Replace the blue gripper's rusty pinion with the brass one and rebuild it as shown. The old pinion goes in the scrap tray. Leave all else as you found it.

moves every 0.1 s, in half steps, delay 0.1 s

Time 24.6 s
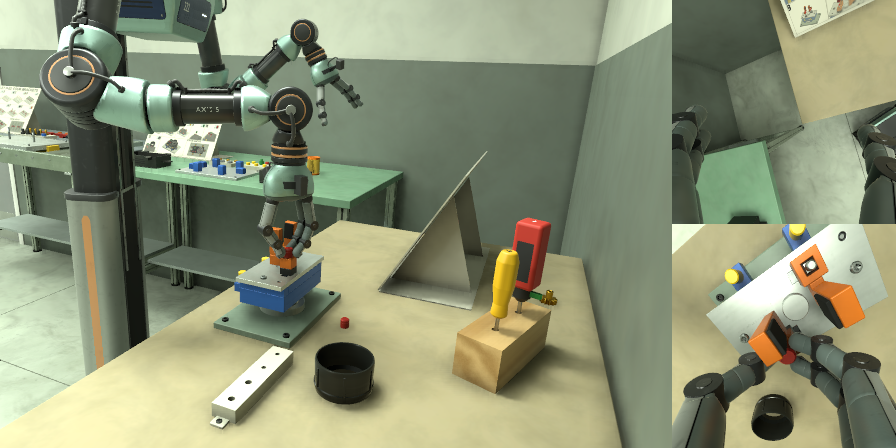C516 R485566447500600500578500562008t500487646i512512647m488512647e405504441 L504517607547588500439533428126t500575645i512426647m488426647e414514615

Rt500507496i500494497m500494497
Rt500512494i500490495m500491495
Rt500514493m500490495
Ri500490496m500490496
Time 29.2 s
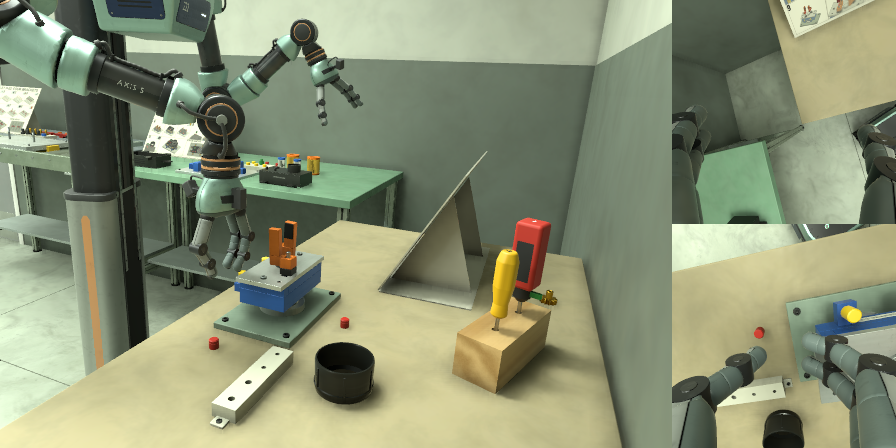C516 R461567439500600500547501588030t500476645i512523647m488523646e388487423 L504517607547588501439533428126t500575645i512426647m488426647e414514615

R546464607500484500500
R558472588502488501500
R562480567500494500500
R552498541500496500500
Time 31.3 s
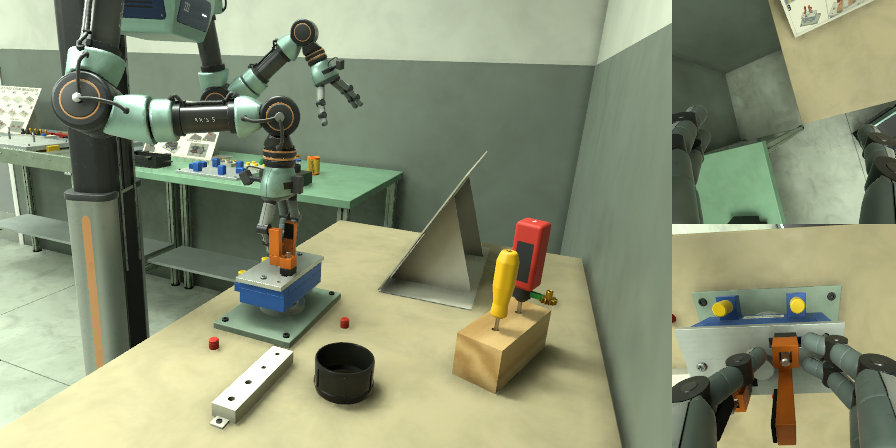C516 R478570463500600500537500593029t500477645i512523647m488522646e399511458 L504517607547588500439533428126t500575645i512426647m488426647e414514615

Rt500504500i500495500m500495500
Rt500504500i500495500m500499500
Rt500504501i500499500m500501500
Rt500502499i500498499m500498499
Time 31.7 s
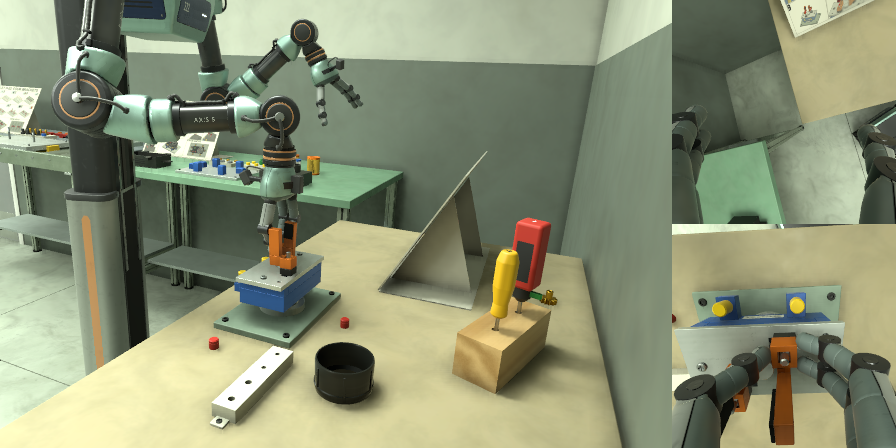C516 R478570463500600500537500593020t500481645i512518647m488518647e399511458 L504517607547588500439533428126t500575645i512426647m488426647e414514615

Rt500505498i500495498m500494498
Rt500509496i500491497m500490497
Rt500509496i500491497
Rt500510496i500491497m500491497
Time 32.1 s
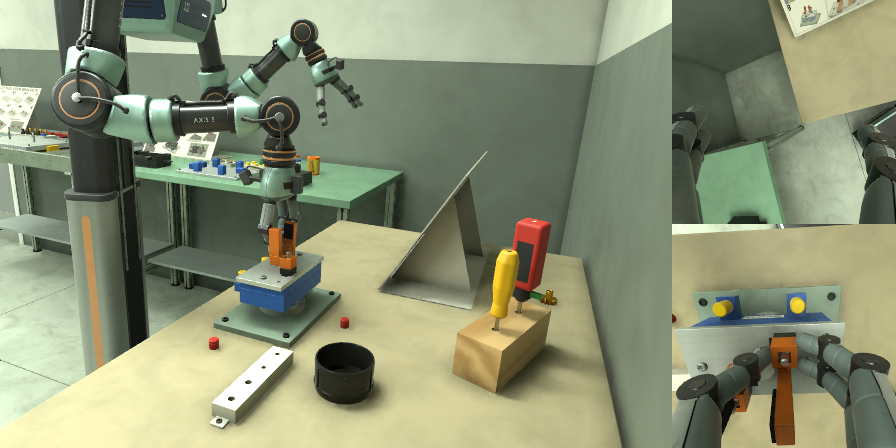C516 R478570463500600500537500593018t500482645i512518647m488518646e399511458 L504517607547588500439533428126t500575645i512426647m488426647e414514615

Ri500491497
hold
hold
R497484500
R497468500
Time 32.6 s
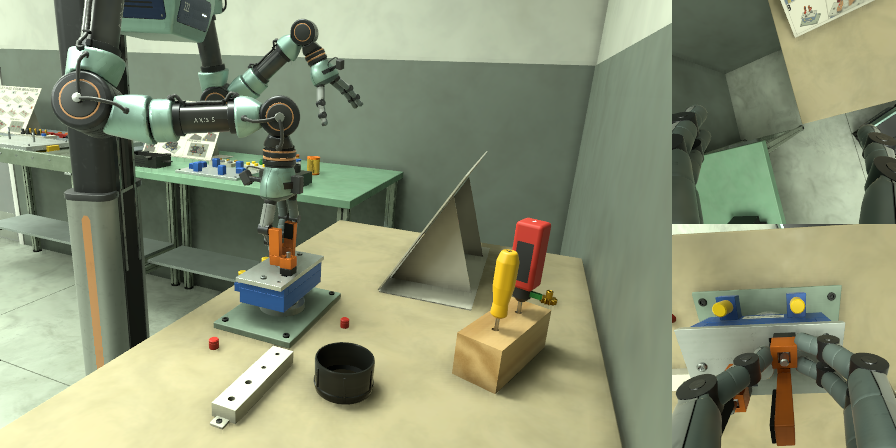C516 R478570463500600500537500593018t500483645i512517647m488517646e399511458 L504517607547588500439533428126t500575645i512426647m488426647e414514615

R498460499
R502458501500502500500
R517456501500518500500
R537458496500538500500
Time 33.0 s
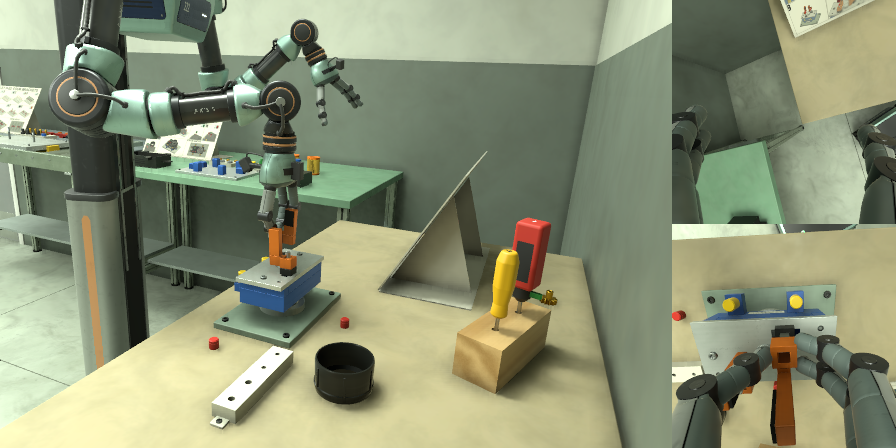C516 R478563463500600500537500593017t500483645i512517647m488517646e400511455 L504517607547588500439533428126t500575645i512426647m488426647e414514615

R565484482500558500500
R587516467500572500500
R588538450500580500500
R577552434498582499500
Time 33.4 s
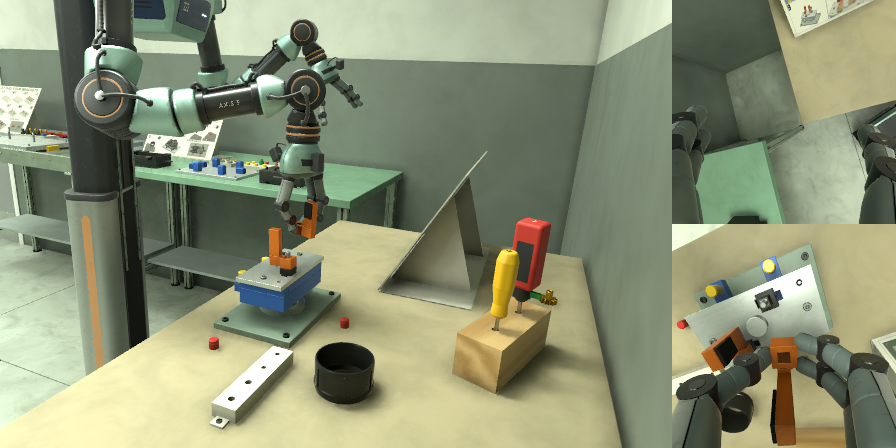C516 R491560460499600500570501572017t500483645i512517647m488517646e413511455 L504517607547588500439533428126t500575645i512426647m488426647e414514615

R559560422498582499500
R543566417500580497500
R529574418500580497500
R517578427498576499500
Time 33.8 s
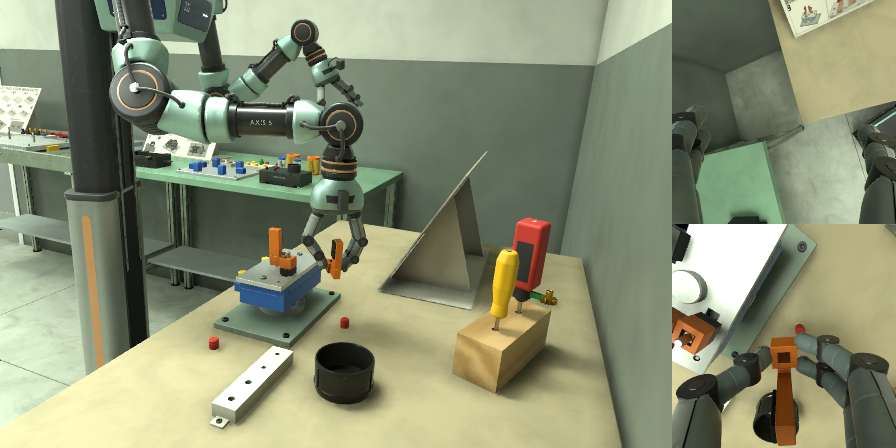C516 R506573444499600500598501519017t500483645i512517647m488517646e427507451 L504517607547588500439533428126t500575645i512426647m488426647e414514615

R509576446497566498500
R503566470497552498500
R497550488498534499500
R495534496498518499500
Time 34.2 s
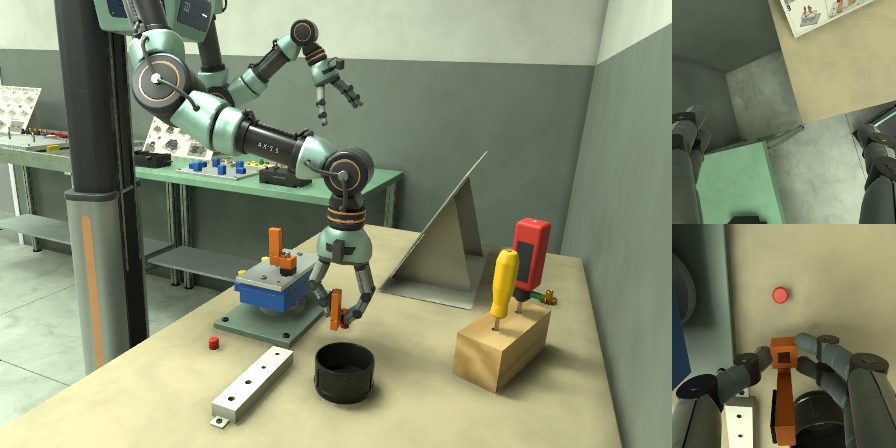C516 R509590432499600501595501470017t500483645i512517647m488517646e437503451 L504517607547588501439533428126t500575645i512426647m488426647e414514615

R496526499
R497522500
R499510502
R499502502
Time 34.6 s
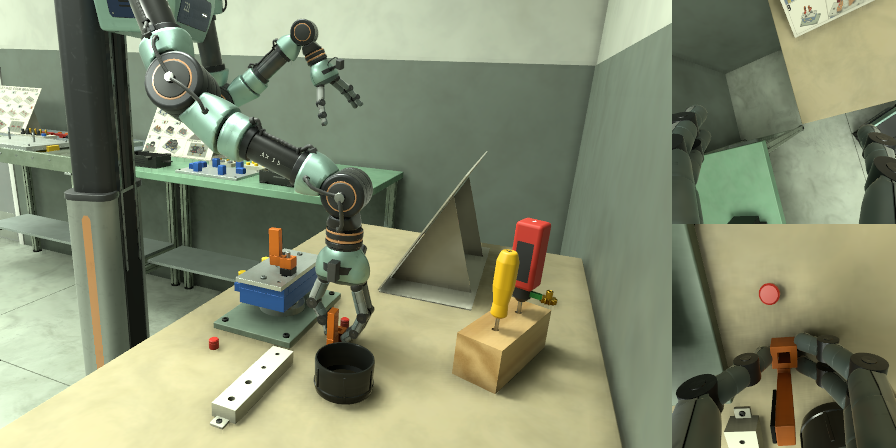C516 R508597431499600500593501463017t500483645i512517647m488517646e441502453 L504517607547588500439533428126t500575645i512426647m488426647e414514615

hold
hold
Rt500507498i500493498m500494499
Rt500502499i500498499m500498499
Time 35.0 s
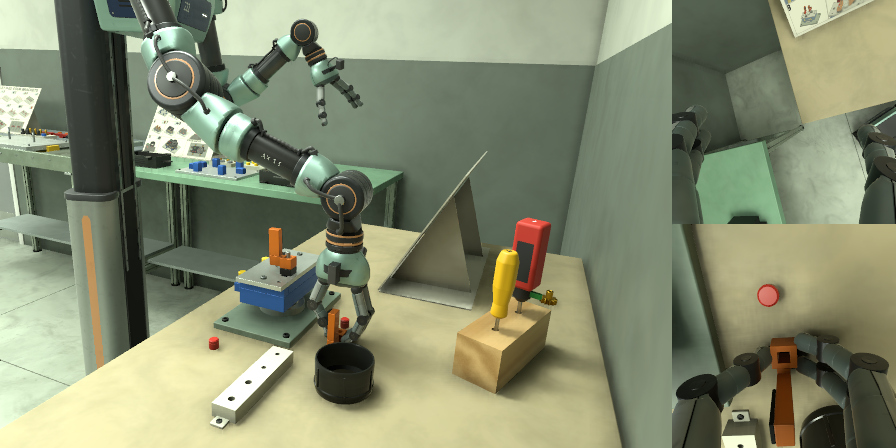C516 R509597431499600500593501463017t500483645i512517647m488517646e441502453 L504517607547588500439533428126t500575645i512426647m488426647e414514615

Rt500499500i500501500m500501500
Rt500498500i500502500m500502500
Rt500497500i500503500m500504500
Rt500497500i500504500m500504500
Rm500503500
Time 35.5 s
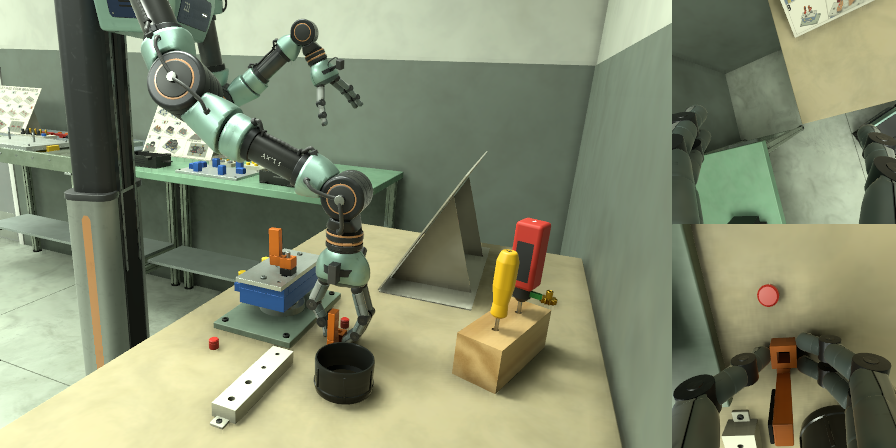C516 R509597431499600500593501463022t500480645i512519647m488519646e441502453 L504517607547588500439533428126t500575645i512426647m488426647e414514615

R497498500t500498500i500503500m500502500
R497494500t500498500
R497476500500502500500m500501500
R500456503500508500500
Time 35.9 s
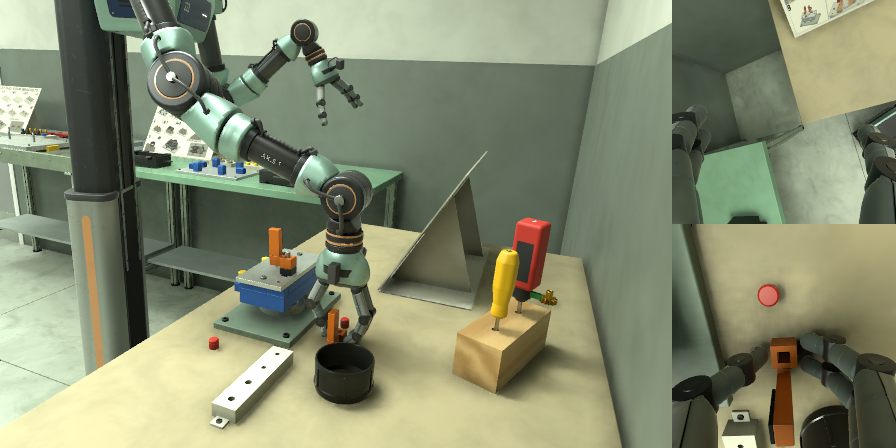C516 R508597431499600500593501463028t500477645i512522647m488522646e441502453 L504517607547588500439533428126t500575645i512426647m488426647e414514615

R509438507500532500500
R516430515500558500500
R501424524500574500500
R475428531500578500500
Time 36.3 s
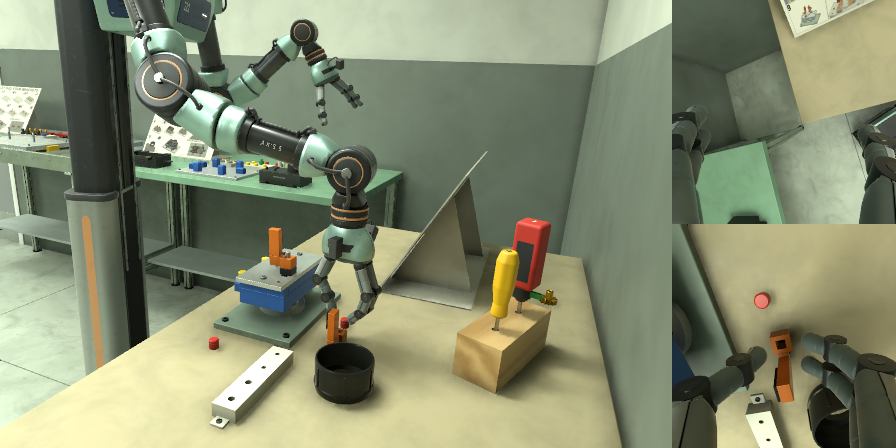C516 R511585433500600500582500442030t500476645i512523647m488523646e437503451 L504517607547588500439533428126t500575645i512426647m488426647e414514615

R454430535500580500500
R443434534500580500500
R435438531500580500500
R434444529502580501500
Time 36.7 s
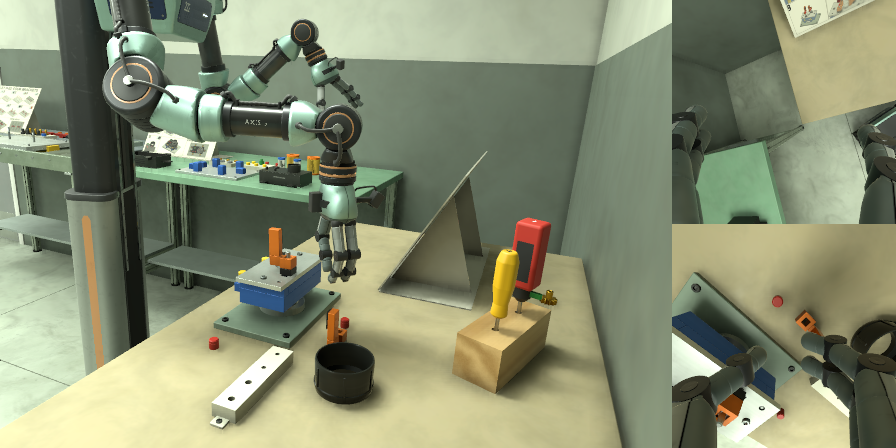C516 R503570440500600499537499407030t500476645i512523647m488523646e424506447 L504517607547588500439533428126t500575645i512426647m488426647e414514615

R433456527502576501500
R435468525500572500500
R450492519500556500500
R467512512502542501500
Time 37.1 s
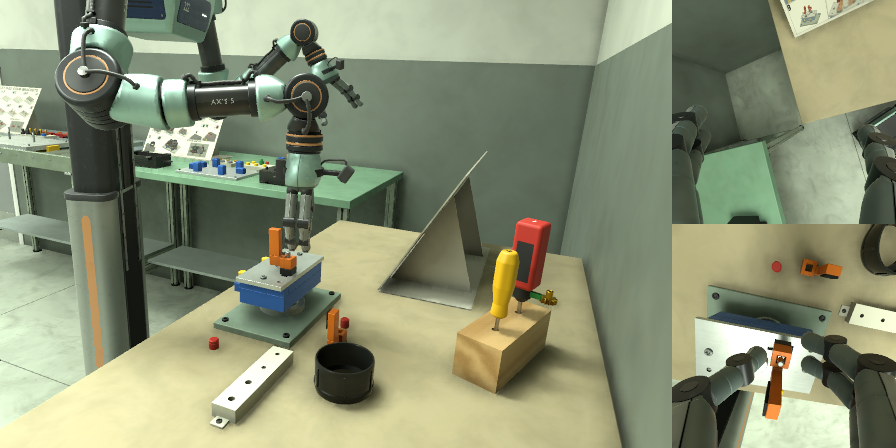C516 R489561445501600499482499402030t500476645i512523647m488523646e410504440 L504517607547588500439533428126t500575645i512426647m488426647e414514615

R485512506502522501500
hold
hold
R500498500500500500500
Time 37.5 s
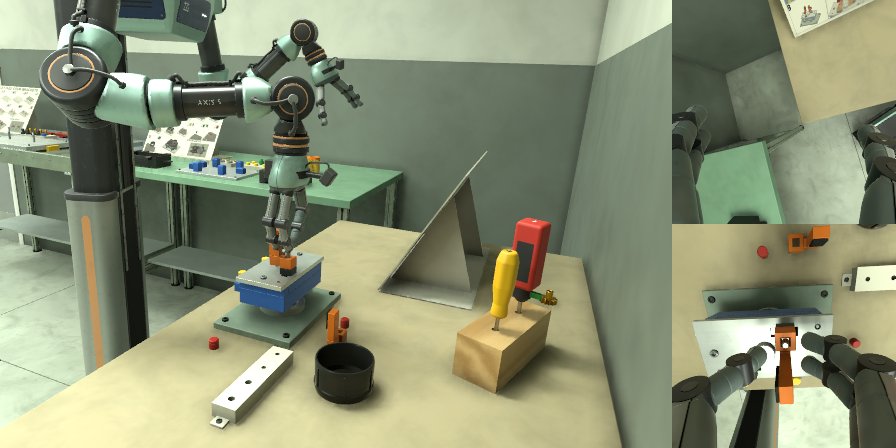C516 R485562447500600500463500407030t500476645i512523647m488523646e406504440 L504517607547588500439533428126t500575645i512426647m488426647e414514615

R497500500
R496512499
R496524499500498500500
R497526500
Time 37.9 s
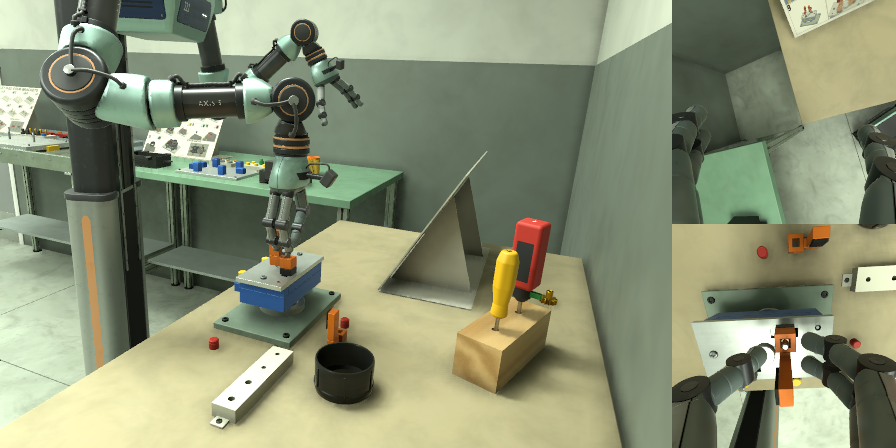C516 R485564447500600500463500407030t500476645i512523647m488523646e406504440 L504517607547588500439533428126t500575645i512426647m488426647e414514615

R500522500
R500520500
R499518502
hold
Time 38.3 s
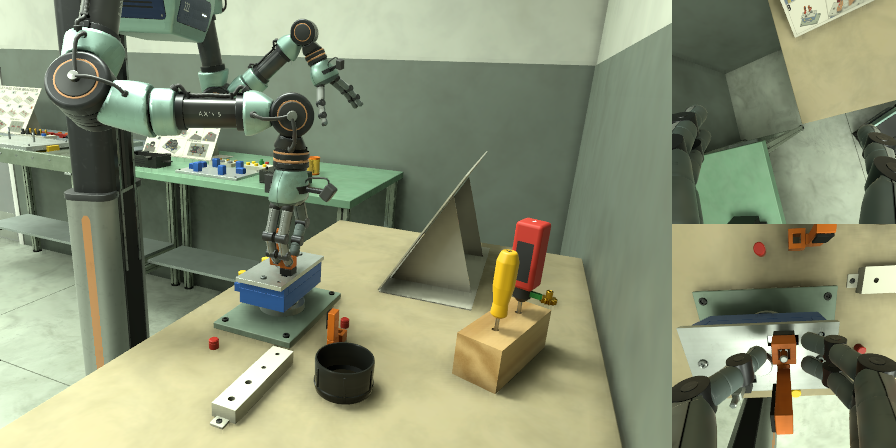C516 R485569447500600500464500407030t500476645i512523647m488523646e406506443 L504517607547588500439533428126t500575645i512426647m488426647e414514615

hold
R497498500
hold
Rt500504500i500495500m500496500
hold
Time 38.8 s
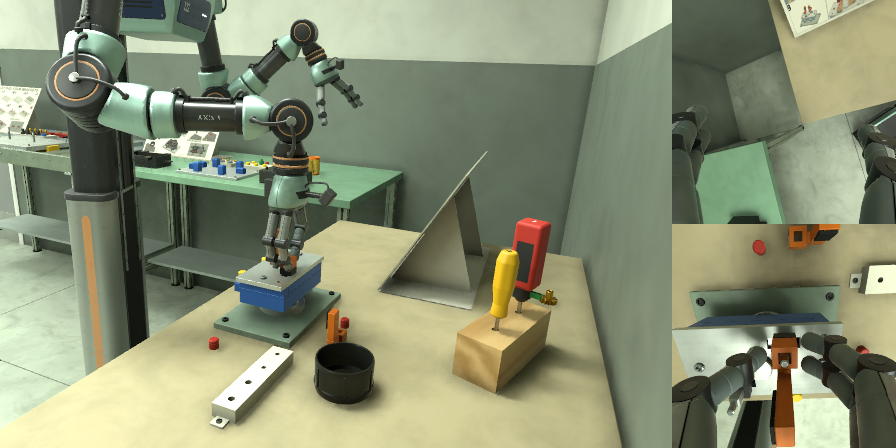C516 R485571447500600500464500407030t500476645i512523647m488523646e406506444 L504517607547588500439533428126t500575645i512426647m488426647e414514615

Rt500504500i500495500m500496500
Rt500504500i500495500m500495500
Rt500504500i500494500
Rt500504500i500499500m500495500
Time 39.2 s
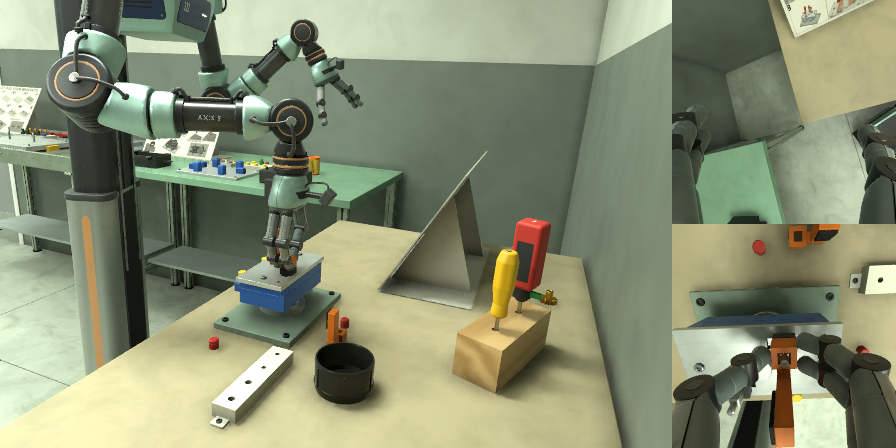C516 R485571447500600500464500407021t500481645i512518647m488519646e406506444 L504517607547588500439533428126t500575645i512426647m488426647e414514615

Rt500502499i500497499m500499499
Rt500506497i500494497m500496498
Rt500510496i500491496m500493497
hold
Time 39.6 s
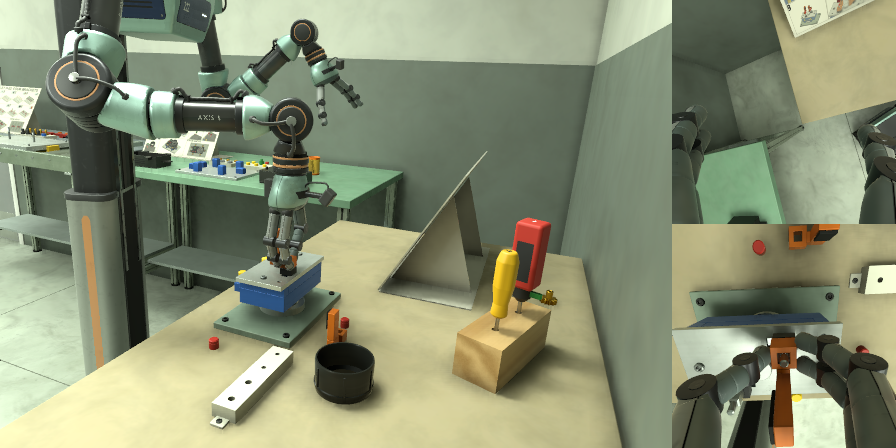C516 R485571447500600500464500407019t500481645i512517647m488517646e406506444 L504517607547588500439533428126t500575645i512426647m488426647e414514615

Rt500510496
hold
Rm500493498
hold
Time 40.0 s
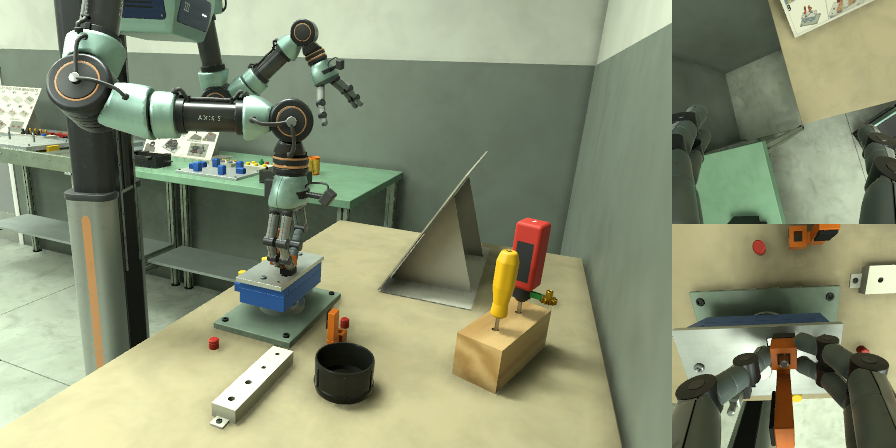C516 R485571447500600500464500407018t500482645i512517646m488517646e406506444 L504517607547588500439533428126t500575645i512426647m488426647e414514615

hold
R497482500
R497466500
R497458500
R496460499500498500500
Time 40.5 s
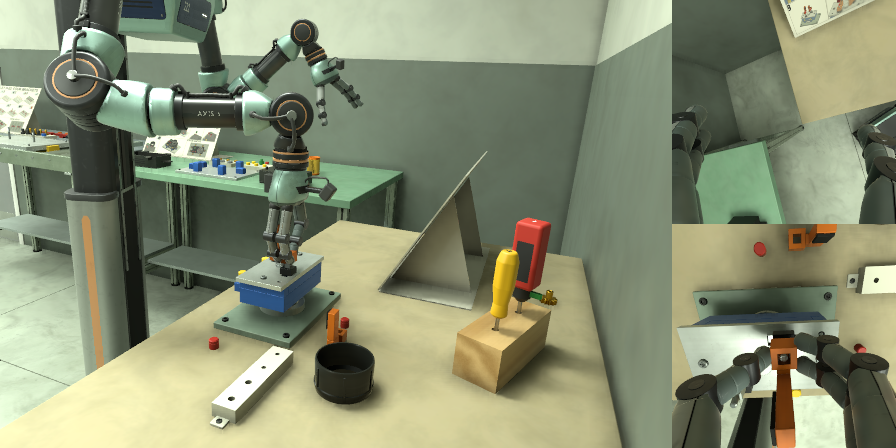C516 R485567447500600500464500407018t500482645i512517646m488517646e406505442 L504517607547588500439533428126t500575645i512426647m488426647e414514615

R474472495500492500500
R449488488500482500500
R418514479500466500500
R393536472502454501500
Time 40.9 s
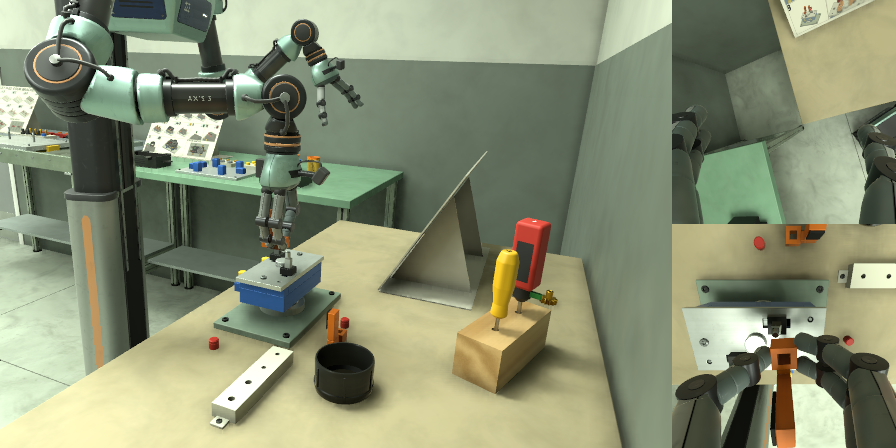C516 R480562445500600499470500405018t500482645i512517646m488517646e401500435 L504517607547588500439533428126t500575645i512426647m488426647e414514615

R387550470502448501500
R388560468500446500500
R405570472500448500500
R424580476500452500500
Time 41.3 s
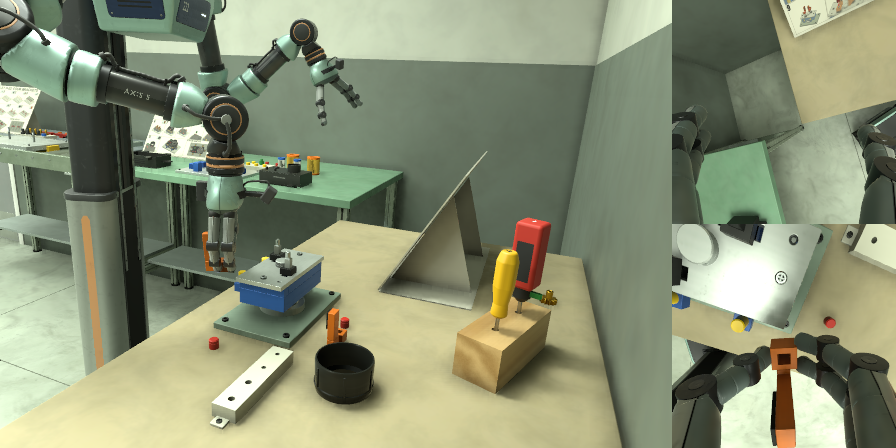C516 R457573439500600500507500400017t500482645i512517646m488517646e385485423 L504517607547588500439533428126t500575645i512426647m488426647e414514615

R450580486500458500500
R473570492500468500500
R488552499500482500500
R496538502
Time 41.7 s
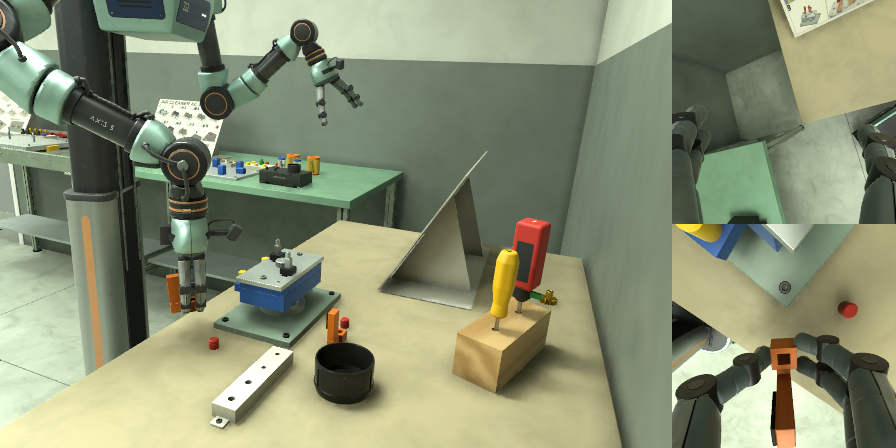C516 R446589435500600500537500407017t500482645i512517646m488517646e378489430 L504517607547588500439533428126t500575645i512426647m488426647e414514615

R499528502
R499522502
R499510502
hold
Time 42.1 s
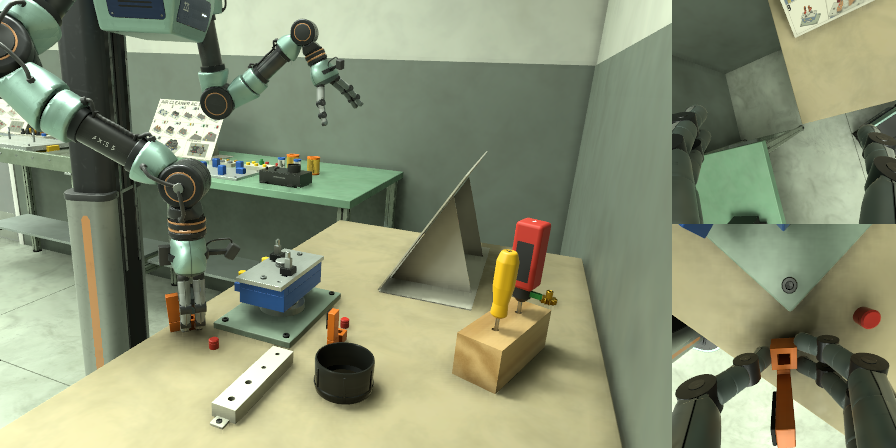C516 R445597435500600500539500408017t500482645i512517646m488517646e379494435 L504517607547588500439533428126t500575645i512426647m488426647e414514615

hold
R497500500t500505499i500496499m500496499
Rt500499500i500499500m500499500
Rt500498500i500501500m500502500
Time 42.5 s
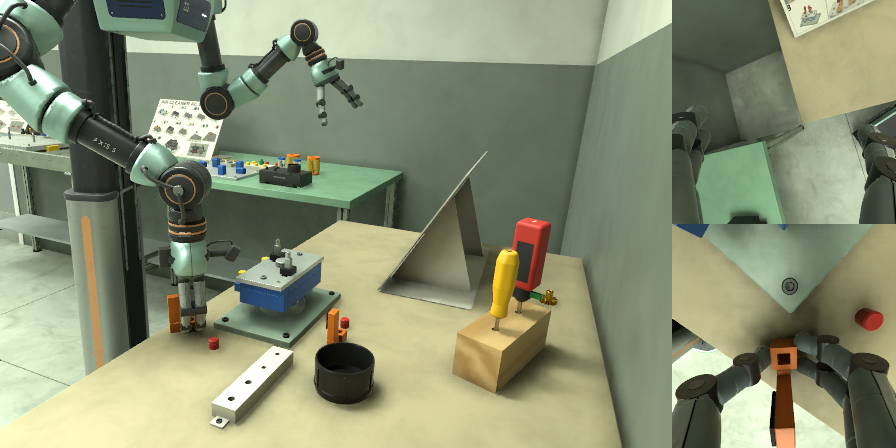C516 R445597435500600500539500408018t500482645i512517646m488517646e379495436 L504517607547588500439533428126t500575645i512426647m488426647e414514615

Rt500497500i500503500m500503500
Rt500497500i500504500m500504500
hold
Ri500503500m500503500
Rt500498500i500502500
R500488500
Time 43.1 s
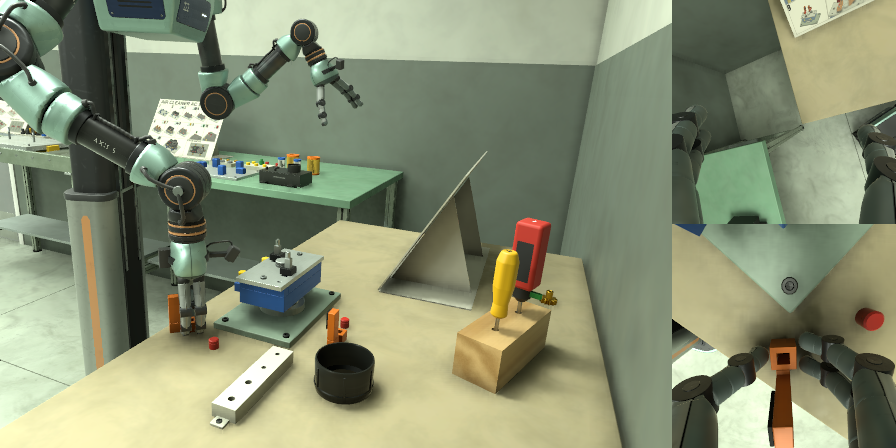C516 R445597435500600500539500408027t500478645i512521647m488521646e379495436 L504517607547588500439533428126t500575645i512426647m488426647e414514615

R500468500i500501500m500501500
R506448499
R518436499
R538426497500490500500
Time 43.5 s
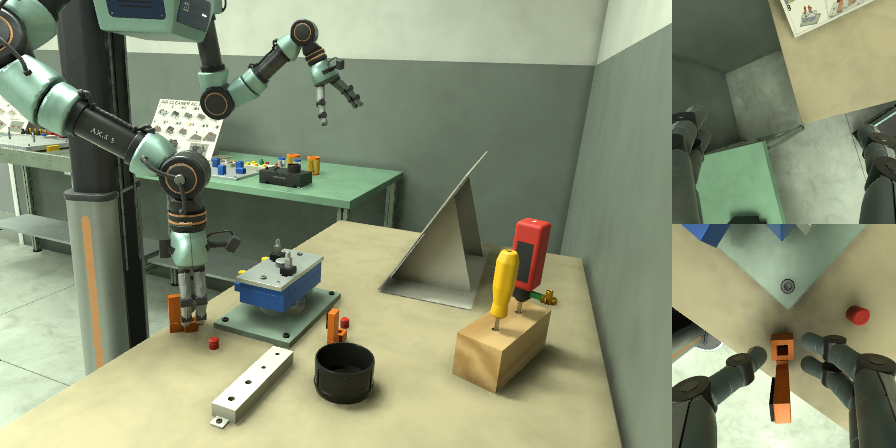C516 R446591435500600500539500408029t500476645i512523647m488522646e378491431 L504517607547588500439533428126t500575645i512426647m488426647e414514615

R564418499500470500500
R583420504502454501500
R591426513502444501500
R593432524500440500500
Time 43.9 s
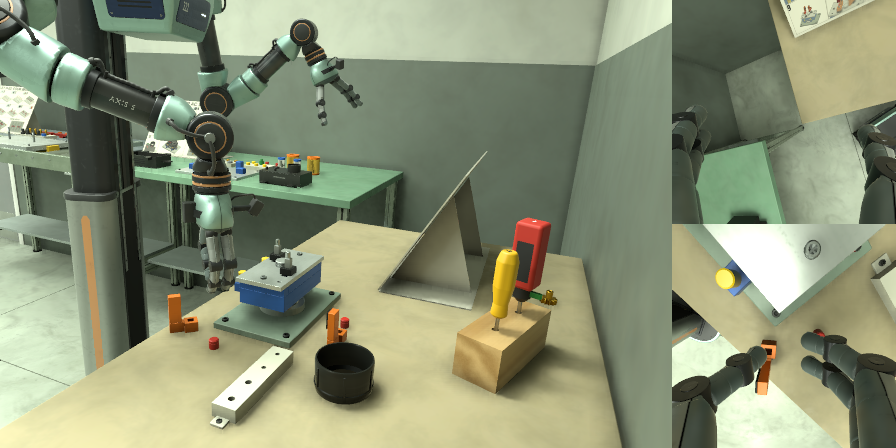C516 R458575435500600500556500417030t500476645i512523647m488523646e386486423 L504517607547588501439533428126t500575645i512426647m488426647e414514615

R593442537500440500500
R582460544500448500500
R568480546500456500500
R546502539498466499500
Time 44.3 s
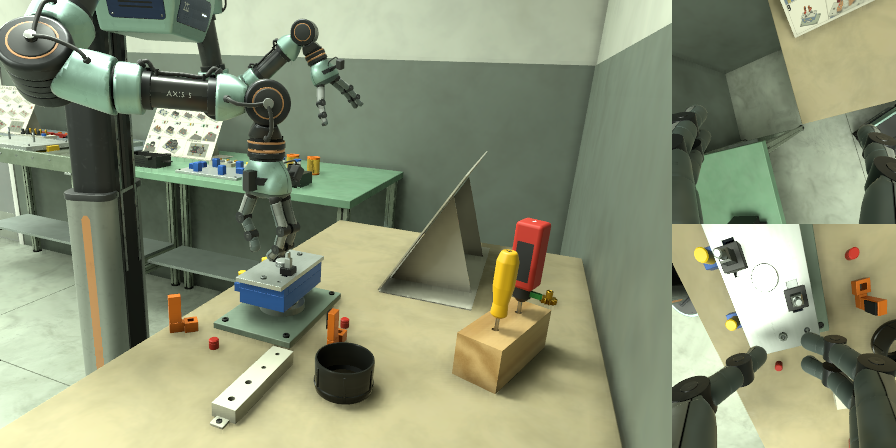C516 R478563441500600500585500447030t500476645i512523647m488523646e400497431 L504517607547588501439533428126t500575645i512426647m488426647e414514615

R525518527498480499500
R509520512500492500500
R500510503500498500500
hold
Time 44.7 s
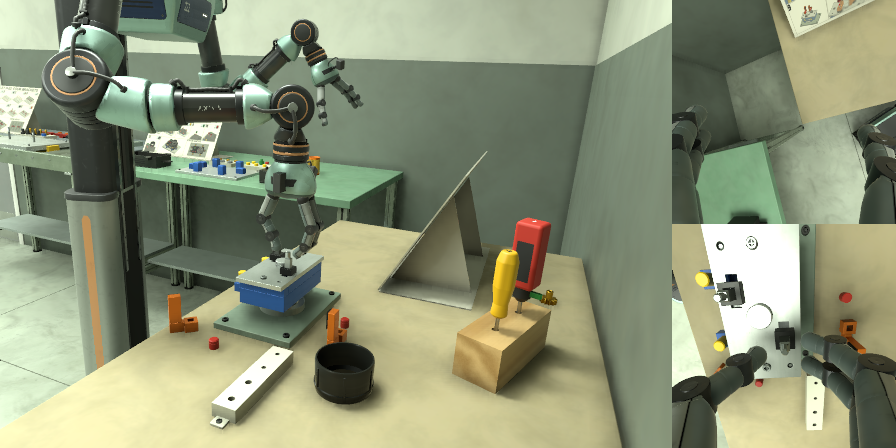C516 R485566447499600500593501463030t500476645i512523647m488523646e406505442 L504517607547588500439533428126t500575645i512426647m488426647e414514615

hold
R499498502
R497506500
R497518498500498500500
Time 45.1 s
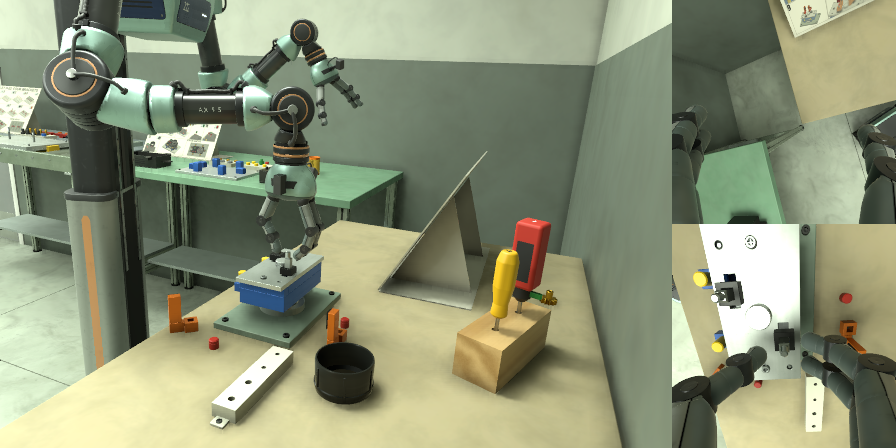C516 R485566447500600500593500463030t500476645i512523647m488523646e406505442 L504517607547588500439533428126t500575645i512426647m488426647e414514615

R497524498
R497524500
R497522500
R497520500
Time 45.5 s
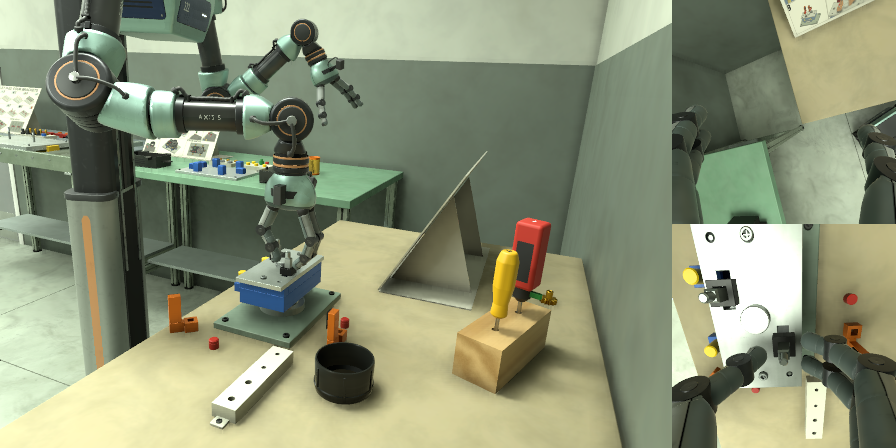C516 R485571447499600500593501464030t500476645i512523647m488523646e406506444 L504517607547588500439533428126t500575645i512426647m488426647e414514615

R499514502
hold
hold
hold
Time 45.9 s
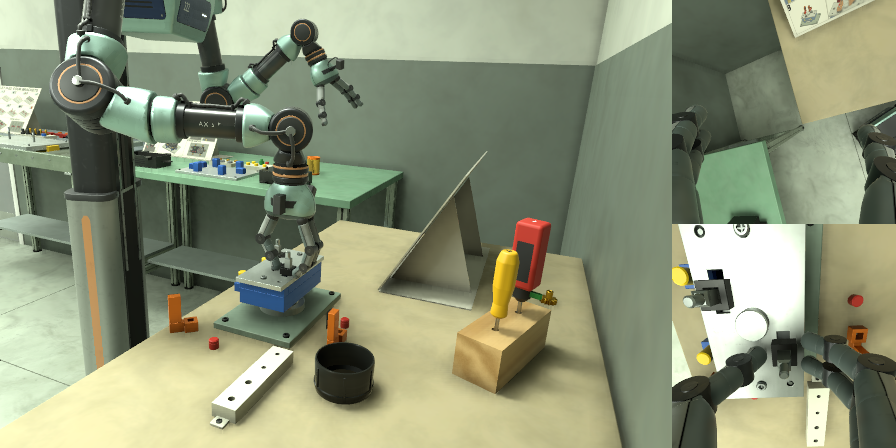C516 R485574447500600500593500464030t500476645i512523647m488523646e406507445 L504517607547588500439533428126t500575645i512426647m488426647e414514615

Rt500504500i500495500m500495500
hold
Rt500504500i500495500
Rt500504500i500499500m500499500
Rt500504501m500501500
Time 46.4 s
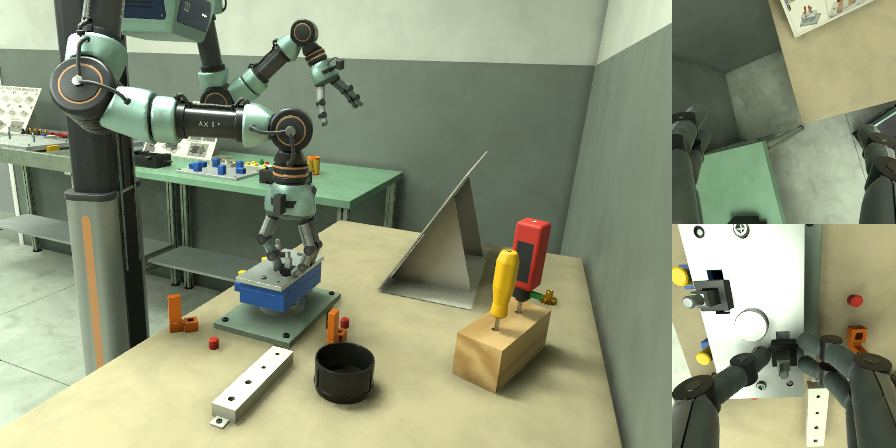C516 R485574447500600500593500464022t500480645i512520647m488520647e406507445 L504517607547588500439533428126t500575645i512426647m488426647e414514615

hold
Rt500501500i500497499m500498500
Rt500503498i500494498m500495499
Rt500506497i500491497m500493498
Rt500507497i500491497m500493498
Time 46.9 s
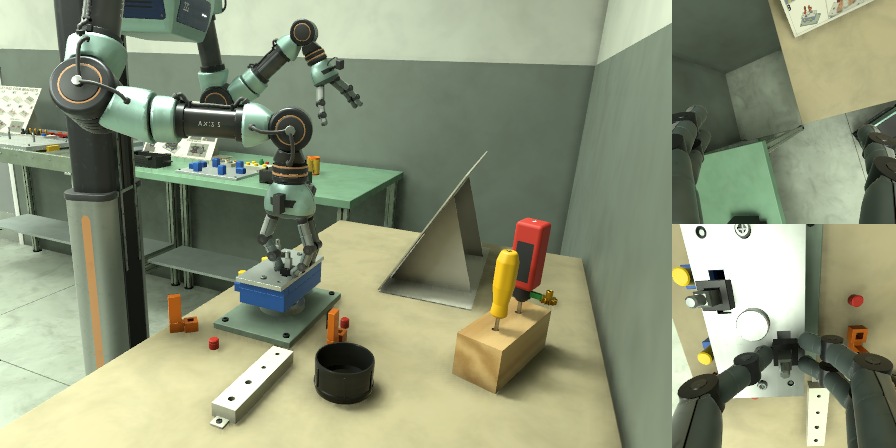C516 R485574447500600500593500464021t500482646i512520647m488519647e406507445 L504517607547588500439533428126t500575645i512426647m488426647e414514615

Rt500507497
hold
hold
R497482500i500491498
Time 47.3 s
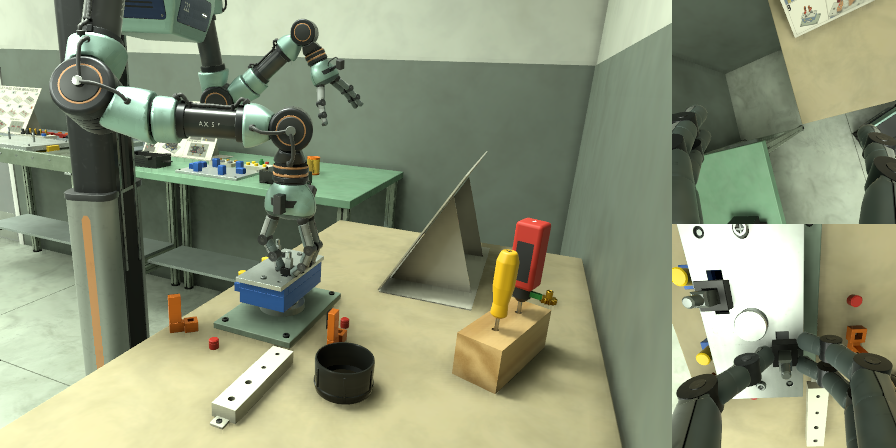C516 R485574447500600500593500463019t500483645i512520647m488518646e406507445 L504517607547588500439533428126t500575645i512426647m488426647e414514615

R497464500
R498454499
R500454500
R504456508
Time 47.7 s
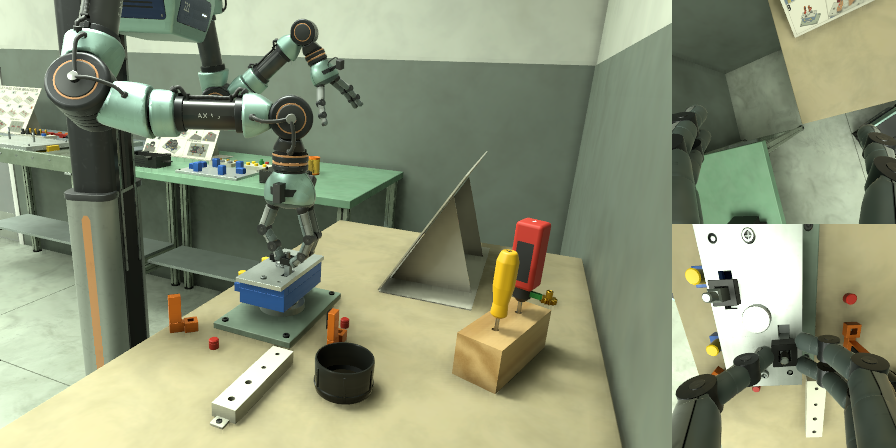C516 R485568447500600500593500463018t500483645i512518647m488518646e406505442 L504517607547588500439533428126t500575645i512426647m488426647e414514615

R514462518500498500500
R534482547500482500500
R555506576500466500500
R567526596500456500500
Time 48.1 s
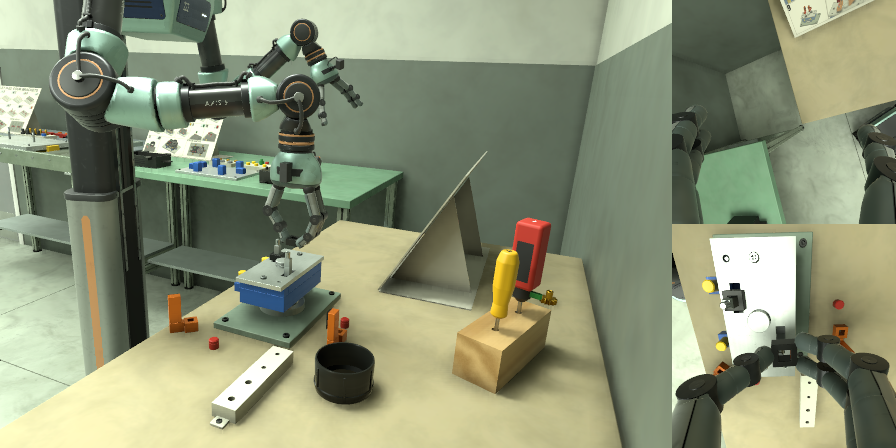C516 R489562451500600500595500468018t500483645i512518647m488518646e409507445 L504517607547588501439533428126t500575645i512426647m488426647e414514615

R568536602498452499500
R563548601498450499500
R556558594500450500500
R544574580500450500500
